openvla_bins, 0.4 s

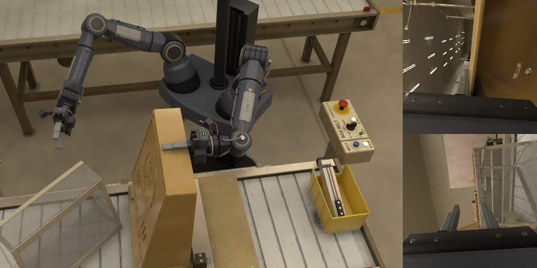R -518 26 1679, 1 75 -66, -1 66 75, 40. L -104 44 1382, -98 7 -18, -9 68 73, 4. Camera 1628, 2 -65 -76

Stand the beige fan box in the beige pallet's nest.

128 128 128 128 128 128 92 126 152 155 128 129 129 0
